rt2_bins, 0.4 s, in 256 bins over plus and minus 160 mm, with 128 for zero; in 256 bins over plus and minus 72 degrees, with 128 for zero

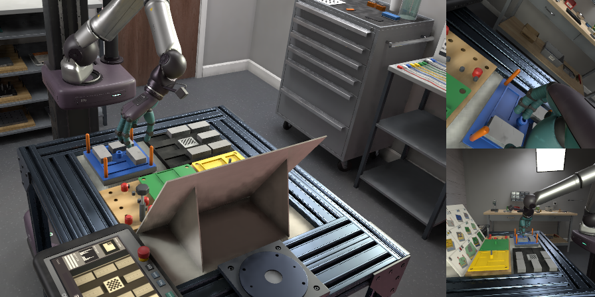R 544 3 936, 2 -2 -100, 5 -100 2, 44, tips 15 17 124, 23 77 126, 6 77 125, -10 40 66, -21 39 59. Base. Camera 1597 -443 1643, -69 49 -53, 53 84 9

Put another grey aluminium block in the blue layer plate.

0 132 150 136 128 128 150 138 128 128 128 128 128 128 128 128 128 128 128 128 128 128 128 128 128 128
